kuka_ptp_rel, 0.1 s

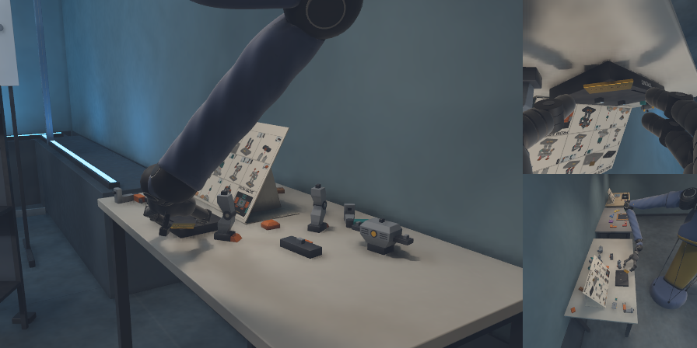R joints 56 74 -122 122 41 -35 -15, 606 -404 62, 83 12 -54, -4 99 16, 75, tips 0 -50 177, 15 48 178, -15 48 178. Torso joints 858. Base. Camera -555 -810 437, 96 16 -21, 17 -99 0

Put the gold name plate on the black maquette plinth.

PTP_REL {A1 -0.28, A2 -0.76, A3 0.19, A4 -0.91, A5 0.01, A6 0.01, A7 0.38}
GRIP(76.2)
